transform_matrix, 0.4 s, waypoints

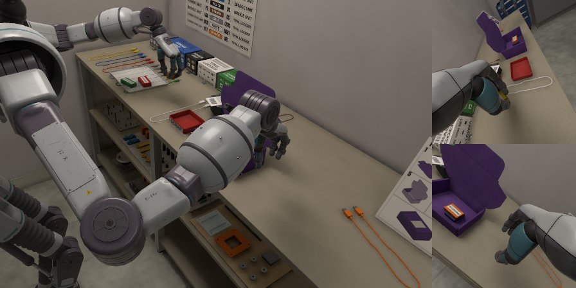R 635 -550 1030, 0 0 -100, 98 21 0, 60, tips 22 18 153, 29 98 155, 6 98 155. L 706 178 1003, 0 0 -100, -32 95 0, 18, tips 23 -39 153, 30 -71 153, 5 -83 156. Base. Camera -47 -1167 1697, 50 65 -57, 81 -58 6
right matrix: -0.205 0.979 0.004 0.635 0.979 0.205 0.003 -0.550 0.002 0.004 -1.000 1.030; gripper: 0.060; thumb: 0.022 0.018 0.153; index: 0.029 0.098 0.155; middle: 0.006 0.098 0.155
left matrix: -0.947 -0.322 0.002 0.706 -0.322 0.947 0.004 0.178 -0.003 0.004 -1.000 1.003; gripper: 0.018; thumb: 0.023 -0.039 0.153; index: 0.030 -0.071 0.153; middle: 0.005 -0.083 0.156
base: 0.000 0.000 0.000

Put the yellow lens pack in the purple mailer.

right matrix: -0.205 0.979 0.006 0.635 0.979 0.205 0.004 -0.550 0.003 0.007 -1.000 1.031; thumb: 0.021 0.018 0.153; index: 0.029 0.097 0.155
left matrix: -0.971 -0.240 0.000 0.688 -0.240 0.971 -0.001 0.068 0.000 -0.001 -1.000 1.006; gripper: 0.002; thumb: 0.021 -0.053 0.149; index: 0.030 -0.070 0.152; middle: 0.007 -0.068 0.150
